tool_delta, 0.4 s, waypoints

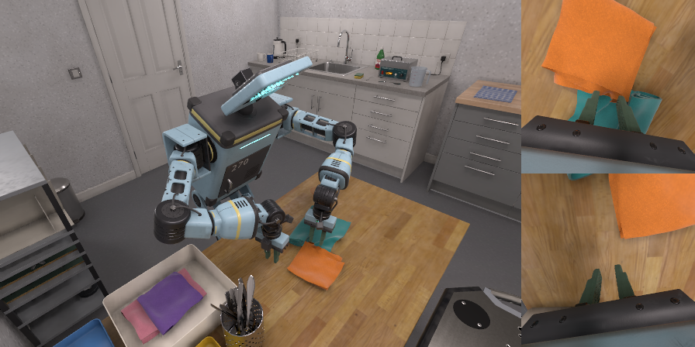R 6 814 700, -1 100 0, 82 1 -57, 25. L 185 844 806, -11 99 -10, -87 -5 49, 32. Base. Camera 1651, -2 54 84, 100 4 0

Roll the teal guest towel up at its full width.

R501500500500501500500 L498505502500499522502 B500500500
